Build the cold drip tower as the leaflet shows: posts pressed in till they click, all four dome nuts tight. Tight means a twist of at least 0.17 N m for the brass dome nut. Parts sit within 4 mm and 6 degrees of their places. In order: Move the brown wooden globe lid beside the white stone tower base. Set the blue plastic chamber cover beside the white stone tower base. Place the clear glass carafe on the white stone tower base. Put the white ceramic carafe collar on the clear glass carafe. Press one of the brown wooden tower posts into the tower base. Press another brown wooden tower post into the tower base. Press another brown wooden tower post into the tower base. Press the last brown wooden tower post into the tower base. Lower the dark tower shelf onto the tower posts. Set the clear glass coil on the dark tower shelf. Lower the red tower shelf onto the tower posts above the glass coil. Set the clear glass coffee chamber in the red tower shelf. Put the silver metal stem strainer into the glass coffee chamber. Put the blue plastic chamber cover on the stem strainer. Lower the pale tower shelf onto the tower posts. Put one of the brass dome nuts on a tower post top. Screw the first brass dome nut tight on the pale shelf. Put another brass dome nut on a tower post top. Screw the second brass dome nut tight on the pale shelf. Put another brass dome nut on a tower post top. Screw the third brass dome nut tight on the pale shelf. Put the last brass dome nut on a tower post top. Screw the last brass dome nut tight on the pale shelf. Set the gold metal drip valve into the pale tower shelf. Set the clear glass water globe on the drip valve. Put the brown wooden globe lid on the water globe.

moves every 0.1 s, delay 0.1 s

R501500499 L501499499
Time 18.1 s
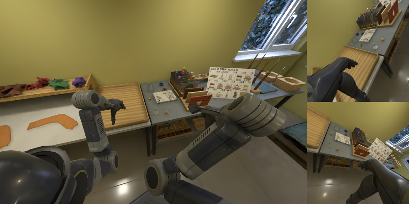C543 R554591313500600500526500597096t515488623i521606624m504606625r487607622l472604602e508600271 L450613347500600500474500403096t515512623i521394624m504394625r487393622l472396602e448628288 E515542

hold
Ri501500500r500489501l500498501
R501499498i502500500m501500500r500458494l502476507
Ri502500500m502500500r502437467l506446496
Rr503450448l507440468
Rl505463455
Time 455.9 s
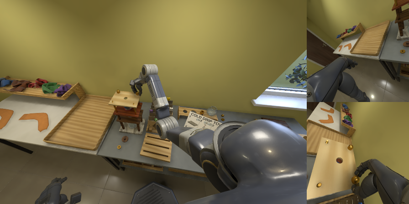C546 R472618388501600501415500553031t514524624i524569625m507570626r490540566l478540559e519606317 L405651257491599510567513427096t515512623i521394624m504394625r487393622l472396602e500615221 E474546

R500499499499453500500
R500499498499458501500
R500499498500464501500
R500499498500470500500
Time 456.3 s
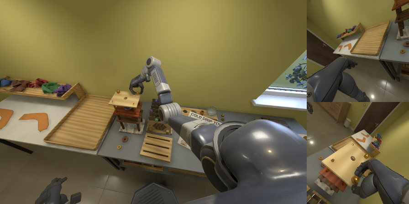C546 R472618388500600500401500488031t514524624i524569625m507570626r490540566l479539559e520590328 L405651257491599510567513427096t515512623i521394624m504394625r487393622l472396602e500615220 E474546

R500499498500482500500
hold
hold
hold
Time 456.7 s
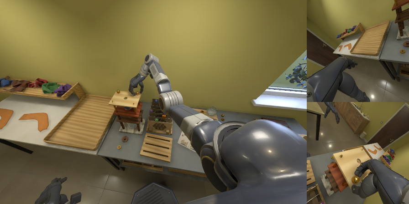C546 R472618388500600500406500466031t514524624i524569625m507569626r490540566l479539559e520583331 L405651256491599510567513427096t515512623i521394624m504394625r487393622l472396602e500615221 E474546

hold
R500499498500501500500t501504500i500496500m500495500
R500499498500502500500t501512500i500488500m500488500
R500499498500504500500
R500499498500508500500t501507498i500497499m499496498r500500499l500500499
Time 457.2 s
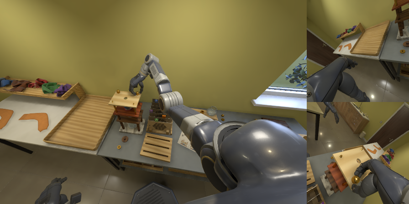C546 R472618388500600500405500469019t515529625i524563626m507562626r490540566l479539560e520585330 L405651257491599510567513427096t515512623i521394624m504394625r487393622l472396602e500615221 E474546

R501499498500521500500t502518493i498494496m499494495r500500497l500500498
R501500498500534500500t503521492i498493496m499493495l501500497
R500499498500540500500t503521493i498490497m500492496r500500497
R500498498500542500500t503522492i498488497m500490496r500500497l501501497
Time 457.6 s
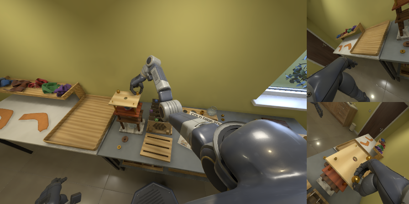C546 R472619388500600500400500506016t515532624i524564625m506562624r490540563l479539557e520600322 L405651256491599510567513427096t515512623i521394624m504394625r487393622l472396602e500615220 E474546

R500498498501543500500t503525490i498486495m500489495r500500497
R499499498500543500500t504526489m499488495r500500497l500500498
R499499499500543500500r500500497l500500498e488515480
R499498499500542500500l500500498
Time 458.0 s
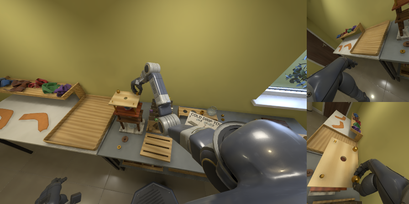C546 R472619388500600500425500566015t514532624i524563625m506561624r491540560l479539554e517611313 L405651257491599510567513427096t515512623i521394624m504394625r487393622l472396602e500615221 E474546

R499498499500529500500i498486495r500501498l500501498
hold
R499498500500502499500
Rr499501499l500501499
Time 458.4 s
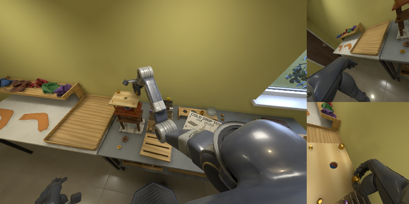C546 R472619388499600500452500587015t514532624i524563625m505561624r491541558l479540552e515612310 L405651257491599510567513427096t515512623i521394624m504394625r487393622l472396602e500615221 E474546

hold
R499498499500500500500
R499498499500511500500r500501499
R499498500500524500500
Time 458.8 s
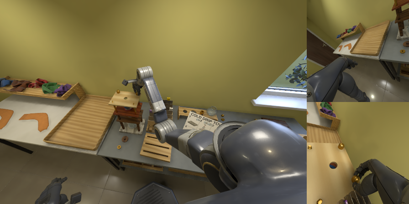C546 R472619388500600500458500591015t515532624i524563625m505561624r490542557l478541551e514612310 L405651257491599510567513427096t515512623i521394624m504394625r487393622l472396602e500615221 E474546

R499498500500530500500
R499498500500531500500
R499498500500522499500
hold
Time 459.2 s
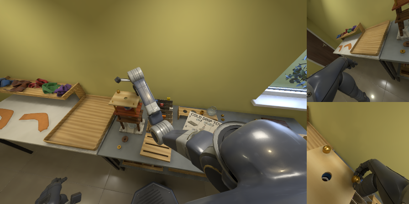C546 R472619388500600500498500600015t513532623i524562625m505561624r490542556l478541551e510611308 L405651257491599510567513427096t515512623i521394624m504394625r487393622l472396602e500615221 E474546

hold
R500498500500517500500
R500498500500531500500m500490495r500501499
R499498500500522500500t507527488
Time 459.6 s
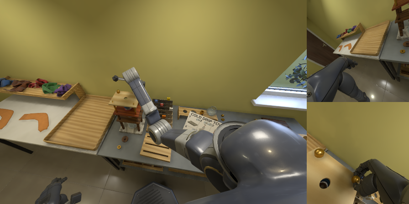C546 R472619388499600500523500597014t512532623i524562625m505561624r490542556l478541551e507609308 L405651257491599510567513427096t515512623i521394624m504394625r487393622l472396602e500615221 E474546

hold
hold
Rt510527489i497487495
R500498501500503500500
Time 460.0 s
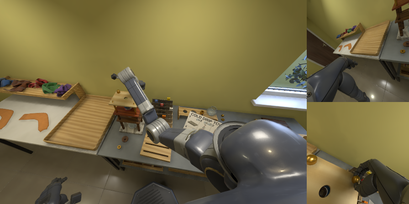C546 R472619388499600500529500596014t511532623i524562625m505561624r490543556l478541551e506608308 L405651257491599510567513427096t515512623i521394624m504394625r487393622l472396602e500615221 E474546

R500498500500517500500
R501498500500529500500t511527489
R501498500499521499500
R501498500499508499500
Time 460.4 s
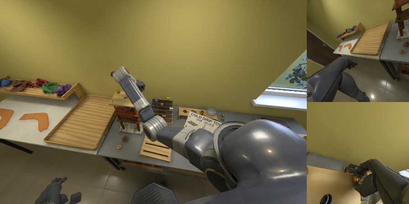C546 R472619388500600500554500584014t510532623i524562625m505560624r490543556l478541551e502603310 L405651257491599510567513427096t515512623i521394624m504394625r487393622l472396602e500615221 E474546

R501498500500502500500t513527489i497486495
hold
R501498500500501500500
R501498501499506500500t514527488m500491496
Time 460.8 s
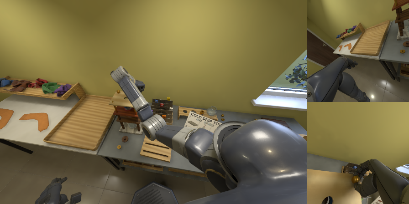C546 R472619388500600501556499583014t510532623i525562625m505560624r490543556l478541551e501603310 L405651257491599510567513427096t515512623i521394624m504394625r487393622l472396602e500615221 E474546

R501498500499510500500
R501498500500508500500t515528488i496485494
hold
hold
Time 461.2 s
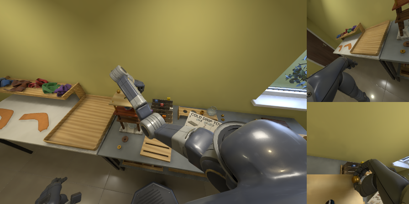C546 R472619388500600501564500577014t515532623i524562625m505561624r490543556l478541551e500600310 L405652257492599510567513427096t515512623i521394624m504394625r487393622l472396602e500615221 E474546

hold
B499499500
B497497501
B493493502
Rt509527488 B489488503
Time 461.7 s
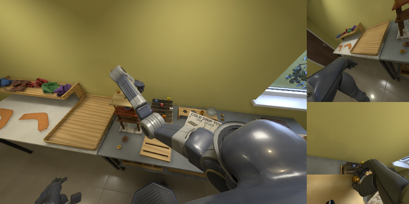C546 R472619388500600501564499577014t516532623i524562625m505560624r490543556l478541551e502600310 L405652256492599510567513427096t515512623i521394624m504394625r487393622l472396602e502615220 E474546

B486484503
Rt505527489i496482493m501493497 B483481504
Rt497525490i497483495m500490496 B479478505
Rt494522491i497481494l500501500 B475474506
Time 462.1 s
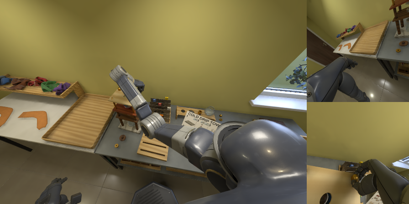C546 R472619388499600502564499577007t524539622i524565625m506555622r490543555l479541551e503600308 L406651256492599509567513427096t515512623i521394624m504394625r487393622l472396602e503614219 E474546

Ri496479493m500495498 B472471507
Ri495476491m501500500 B470468508
Ri495477492m501502502 B468465508
B465461509
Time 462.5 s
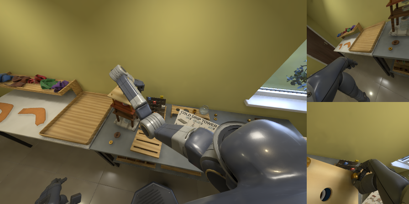C546 R472618388500600502564499577004t522540622i526569627m506549619r490543555l478542551e504600309 L406652256492599510567513427096t515512623i521394624m504394625r487393622l472396602e504614219 E474546

B462459510
Ri495474491m500502501 B460457510
Rt497519491i495474492 B458455510
Rt502516493i497481494m499493497 B457452511
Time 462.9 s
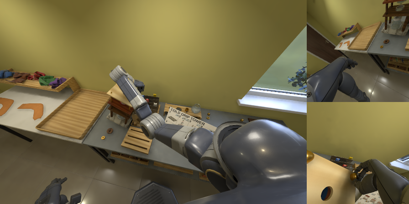C546 R473618387500600501564499577000t517549618i522556623m506552622r490543555l478542551e504600308 L405651256492599510567513427096t515512623i521394624m504394625r487393622l472396602e504614219 E474546

B455450512
R501501502500500500500t499489506i501503502m501503503r500497511l501497509 B502502499
Rt499491505i501499501m501502503
Rt499494504i501498501m501500503
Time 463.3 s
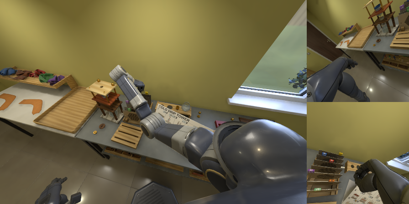C546 R469616389497600502565501576000t517546621i523557625m506552623r490540561l479540556e485600314 L400649258489599511567516427096t515512623i521394624m504394625r487393622l472396602e484616225 E474546

Rt499500502i501496500
Ri500495500
Rt500505498i499497499m500497498l500500499
Rt501518493i498492497m499491495r500500498l500500498
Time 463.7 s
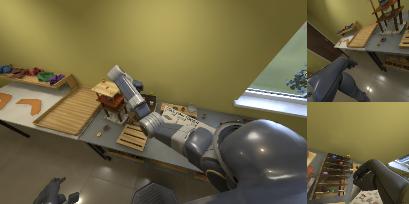C546 R476620387502600500564498577000t515542625i524553626m506552626r490540566l479539560e511601307 L409654255494599509567511427096t515512623i521394624m504394625r487393622l472396602e512613217 E474546

Rt503528486i497487494m498486492r500500497l500500497
Rt503529485i497486494m498486492r500500497
Rr500500497l501500497
R485504504m497488493r500500497 L487506503 B500500500
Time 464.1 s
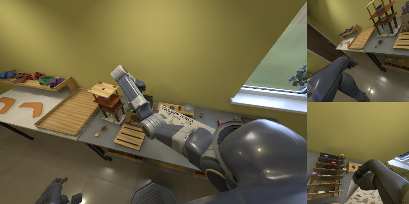C546 R471618388498600501564500577000t517546623i525551625m508548624r490540563l479539557e495600312 L403650257490599510567514427096t515512623i521394624m504394625r487393622l472396602e495615222 E474546

Rt502525486r500500497l501501498
Rt502526486r500500497l500500498
R510496496m498488493l500500498
Rr500501497l500500498
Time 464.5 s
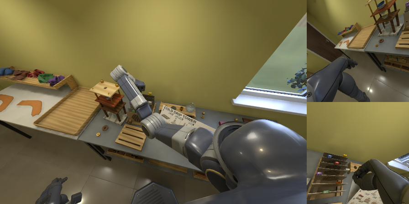C546 R474618388500600501564499577000t516547623i525551625m506548624r490540560l479540554e502601310 L406651256492599510567513427096t515512623i521394624m504394625r487393622l472396602e502614220 E474546

Rl500501498
hold
Rr499501499l500501499
Rl500501499
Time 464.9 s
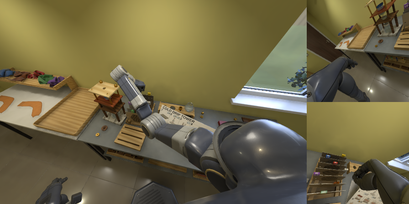C546 R473619388500600501564499577000t516547623i525551625m507548624r490541557l479541552e501601311 L406651257491599510567513427096t515512623i521394624m504394625r487393622l472396602e501614221 E474546

Rr500501499
hold
R512504500t502520489i496490495m499492494r500501500l500500501 L501499499
R528511504500499500500t500500498i498503499m500506499r500498502l501499503
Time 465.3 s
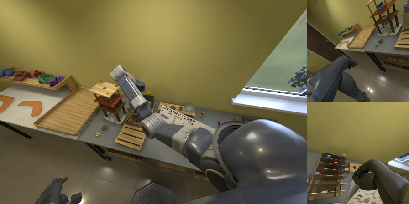C546 R474618388500600501564499577000t516547623i525551625m507548624r490542556l478542551e501602310 L406651256491599510567513427096t515512623i521394624m504394625r487393622l472396602e500614221 E474546

R541516507500498500500t498479502i500517501m500517501r500499505l501498507
R547517508500497500500t498474502i500517501m499522502r500499508
R552519508500497500500t498477502i500516501m499519502r500500507
R555520508500497500500l500500502
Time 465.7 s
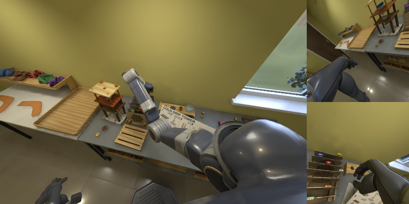C546 R492626391500600501561499579026t515527625i525567626m507567625r490540563l479540558e513612308 L406651256492599510567513427096t515512623i521394624m504394625r487393622l472396602e501614220 E474546

R555521509500497500500i499504500
R555521509500497500500l500500501
R555521509500497500500
R555521509500497500500
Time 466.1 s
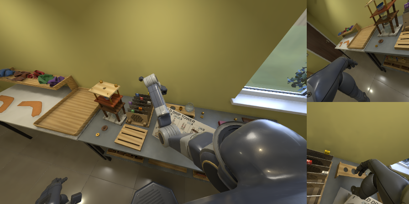C546 R517636396499600500558500582038t515520624i524573626m506574625r490540566l479539559e524619306 L405651257491599510567513427096t515512623i521394624m504394625r487393622l472396602e500614221 E474546

R555521508500497500500
R556521508500497499500
R555521509501497499500
R555521509501497500500
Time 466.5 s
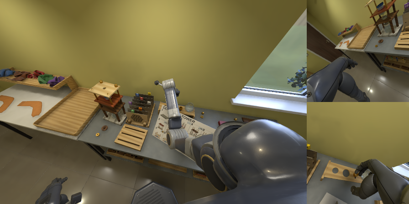C546 R541645400500600500554500584039t515520624i524573626m506574625r490540566l479540559e533622305 L405651257491599510567513427096t515512623i521394624m504394625r487393622l472396602e500614221 E474546

R553520508501497500500
R549518507500498500500
R544516506500498500500
R539514506501498500500
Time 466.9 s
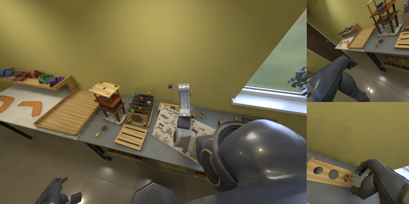C546 R564654405499600499550501587039t515520624i524573626m506574625r490540566l479540559e540621307 L405651257491599510567513427096t515512623i521394624m504394625r487393622l472396602e500614221 E474546

R527510504
R511503501
hold
hold
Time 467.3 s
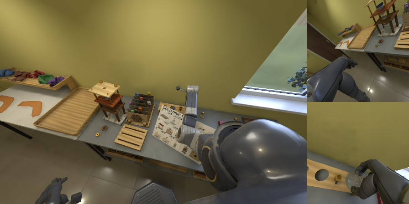C546 R574658406499600500549501587039t515520624i524573626m506574625r490540566l479540559e543620308 L405651257491599510567513427096t515512623i521394624m504394625r487393622l472396602e500614220 E474546

hold
hold
hold
hold
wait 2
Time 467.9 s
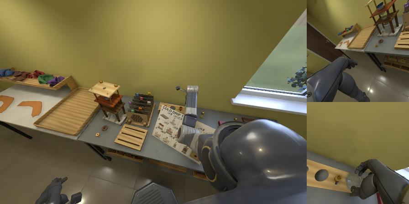C546 R574658406499600500549500587039t515520624i524573626m506574625r490540566l479540559e543620308 L405651257491599510567513427096t515512623i521394624m504394625r487393622l472396602e500614221 E474546

B497496500
B493489499
R502498498500499500500 B489481498
B484474497
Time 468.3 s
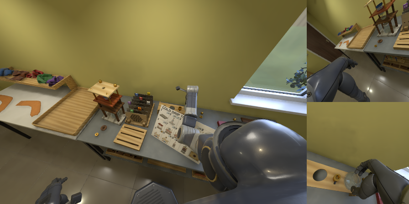C546 R575658406500600500548500588039t515520624i524573626m506574625r490540566l479540559e545620308 L406652256492599510567513427096t515512623i521394624m504394625r487393622l472396602e502614221 E474546

B479467496
R503501499 B476461496
B473456496
R500500500 B470452495
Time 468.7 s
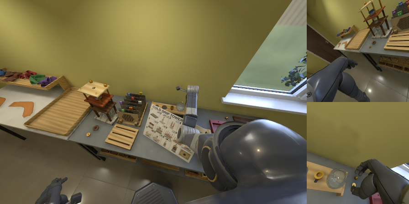C546 R574658406500600500548500588039t515520624i524573626m506574625r490540566l479540559e544621308 L406651256492599510567513427096t515512623i521394624m504394625r487393622l472396602e501614220 E474546

B467448494
B466445494
B465443494
B464443494
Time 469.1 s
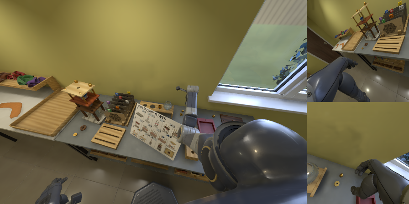C546 R574658406500600500548500588039t515520624i524573626m506574625r490540566l479540559e544620308 L405651256491599510567513427096t515512623i521394624m504394625r487393622l472396602e500614221 E474546

B464443494
B465443494
B466445495
B468448495
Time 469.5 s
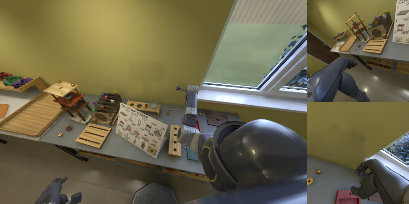C546 R573658406499600500548500588039t515520624i524573626m506574625r490540566l479540559e543620308 L405651257491599510567513427096t515512623i521394624m504394625r487393622l472396602e500614221 E474546

B470452495
B473457495
B476462496
B480468497
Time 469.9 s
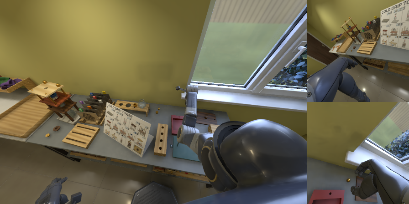C546 R573658407499600500548500588039t515520624i524573626m506574625r490540566l479540559e542620308 L405651257491599510567513427096t515512623i521394624m504394625r487393622l472396602e498615221 E474546

B484475498
B489482498
B493489499
hold
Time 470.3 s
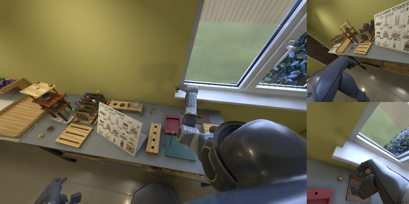C546 R573658407499600500548500588039t515520624i524573626m506574625r490540566l479540559e542620308 L404651257491599510567513427096t515512623i521394624m504394625r487393622l472396602e498615221 E474546

hold
hold
hold
hold
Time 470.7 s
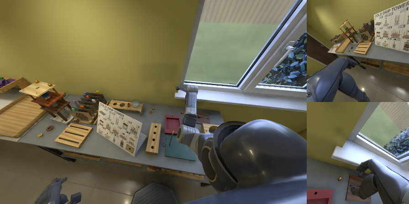C546 R574658406500600500548500588039t515520624i524573626m506574625r490540566l479540559e544620308 L405651257492599510567513427096t515512623i521394624m504394625r487393622l472396602e501614221 E474546

hold
hold
hold
hold
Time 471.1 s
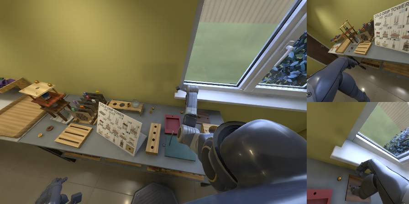C546 R574658406500600500548500588039t515520624i524573626m506574625r490540566l479540559e543620308 L405651257491599510567513427096t515512623i521394624m504394625r487393622l472396602e500614221 E474546

R499499499
R500503498e500504501 L500504498e500504500
R501509498e500510500 L500510498e500510500
R500515499e500516500 L500516499e500517500
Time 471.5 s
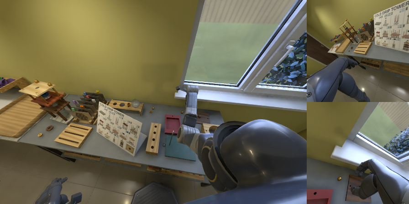C546 R574658406500600500548500588039t515520624i524573626m506574625r490540566l479540559e543620308 L405651256491599510567513427096t515512623i521394624m504394625r487393622l472396602e500614221 E474546

R499520499e500520500 L500521499e500520500
R499525499e500521500 L500526499e501521499
R499524499e500521500 L499525499e500520499
R500520498e500520500 L499522498e500520500
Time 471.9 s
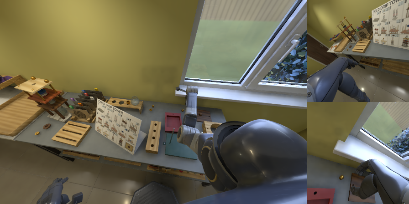C546 R574660407500600500548500588039t515520624i524573626m506574625r490540566l479540559e543620308 L405653257491599510567513427096t515512623i521394624m504394625r487393622l472396602e500614220 E474546

R500518498e500520500 L500520498e500520500
R500519498e500520500 L500520498e500520500
R499518499e500519501 L500518499e499520500
R499517499e500519501 L499518499e499520500
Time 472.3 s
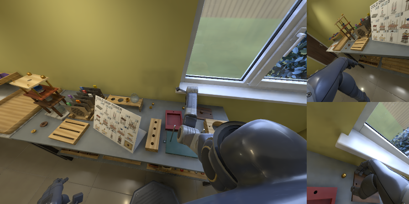C546 R574660406500600500548500588039t515520624i524573626m506574625r490540566l479540559e543621308 L405653257491599510567513427096t515512623i521394624m504394625r487393622l472396602e500614220 E474546

R499517499e500519501 L499518499e499520500
R500518499e500519500 L500519498e500520500
R500518499e500520501 L500519498e500520500
R500518499e500520501 L500520499e500521500
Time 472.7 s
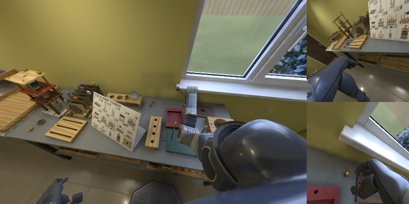C546 R574660407500600500548500588039t515520624i524573626m506574625r490540566l479540559e543621308 L405653256491599510567513427096t515512623i521394624m504394625r487393622l472396602e500614220 E474546

R500518499e500520501 L500519499e499521501
R499514498e500520501 L499515499e499522501
R499507498e500513501 L499509499e499515501
hold
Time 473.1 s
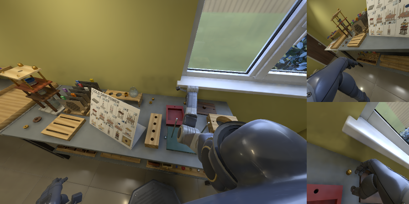C546 R574658406500600500548500588039t515520624i524573626m506574625r490540566l479540559e543620308 L405651257491599510567513427096t515512623i521394624m504394625r487393622l472396602e500614221 E474546

hold
hold
R500500499
hold
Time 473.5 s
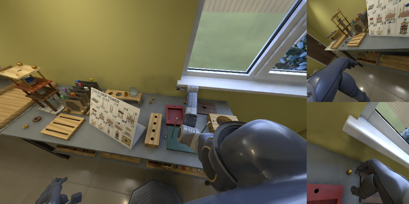C546 R574658406500600500548500588039t515520624i524573626m506574625r490540566l479540559e543620308 L405651257491599510567513427096t515512623i521394624m504394625r487393622l472396602e500614221 E474546

R499500499500497500500
R497501499500488500500
R496502500501481500500
R498504504501481499500
